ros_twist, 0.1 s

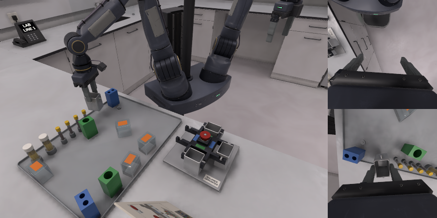R -23 -546 1022, 0 0 -100, 66 -75 0, 41. L 355 125 1226, 0 0 -100, 0 100 0, 110. Base. Camera 706 -691 1471, -64 46 -62, 60 80 -2

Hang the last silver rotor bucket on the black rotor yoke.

right_twist: {linear: {x: 0.012, y: 0.011, z: 0.076}, angular: {x: 0.06, y: 0.04, z: 0.17}}
right_gripper: {position: 0.035}
left_twist: {linear: {x: 0.000, y: 0.000, z: 0.000}, angular: {x: 0.00, y: 0.00, z: 0.00}}
left_gripper: {position: 0.110}
cmd_vel: {linear: {x: 0.000, y: 0.000}, angular: {z: 0.00}}
